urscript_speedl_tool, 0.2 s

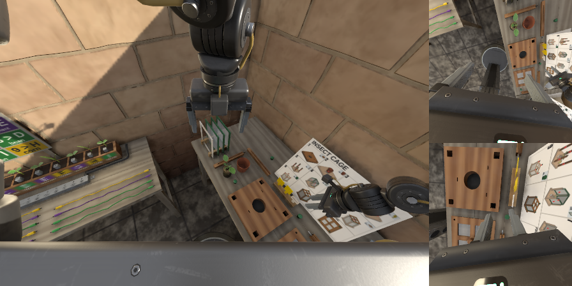R 412 635 178, -25 94 22, 70 2 71, 36. L 9 267 261, 0 100 0, 100 0 0, 110. Base. Head 0 52. Camera 829, 0 79 62, 100 0 0

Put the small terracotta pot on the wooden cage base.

speedl(in_tool([0.223, -0.037, 0.076, 0.07, 0.22, -0.13]), a=5) # right
rq_move(172) # right
speedl(in_tool([0.000, 0.000, 0.000, 0.00, 0.00, 0.00]), a=5) # left
rq_move(0) # left
set_base([0.000, 0.000, 0.00])
set_head([0.00, 0.00])
